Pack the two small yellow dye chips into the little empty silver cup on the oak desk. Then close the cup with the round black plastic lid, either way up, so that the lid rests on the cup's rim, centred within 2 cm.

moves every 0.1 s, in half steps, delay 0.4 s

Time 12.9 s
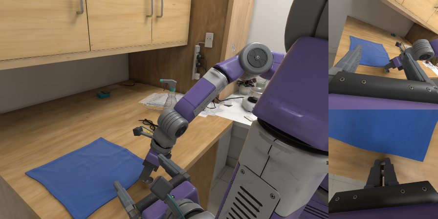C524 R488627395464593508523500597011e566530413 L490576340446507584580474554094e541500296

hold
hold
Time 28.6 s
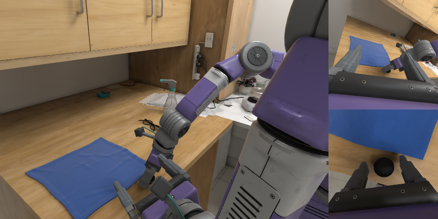C524 R490626394464593508521500598072e567528414 L490577340446507584580474554094e541500296

R536432493e530436503
R527452493
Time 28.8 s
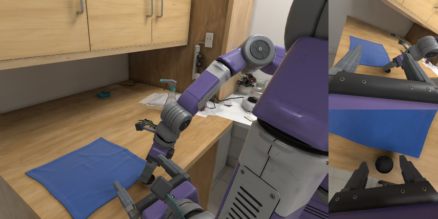C524 R490619394464593508521500598072e568523415 L490576340446507584580474554094e541500296

R516476497
hold
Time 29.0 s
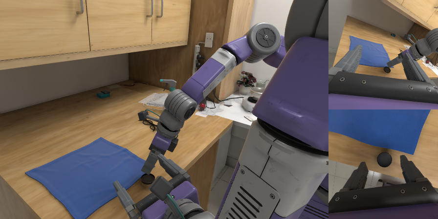C524 R494607393463593508521500598090e573511417 L490576340446507584580474554094e541500296

hold
hold
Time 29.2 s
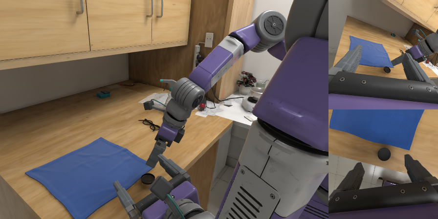C524 R497602393463593508521500598094e575507417 L490576340446507584580474554094e541500296

hold
hold
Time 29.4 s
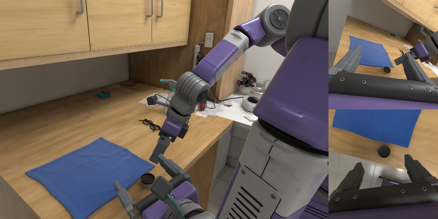C524 R499599392464593508521500598094e577504417 L490576340446507584580474554094e541500296

hold
hold
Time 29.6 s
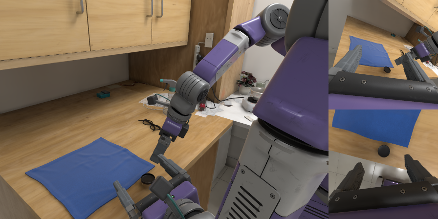C524 R499599392464593508521500598094e576504417 L490576340446507584580474554094e541500296

hold
hold
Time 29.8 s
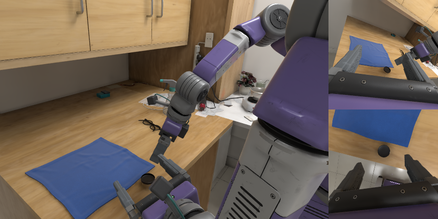C524 R499599392464593508521500598094e576504417 L490576340446507584580474554094e541500296

hold
hold
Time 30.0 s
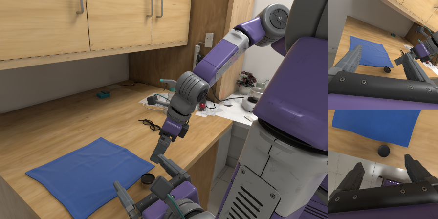C524 R499599392464593508521500598094e576504417 L490576340446507584580474554094e541500296

hold
hold
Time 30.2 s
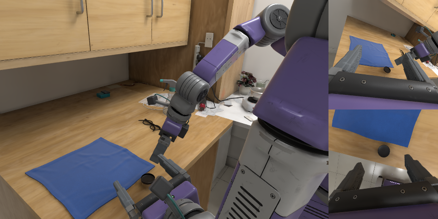C524 R499599392464593508521500598094e576504417 L490576340446507584580474554094e541500296

done
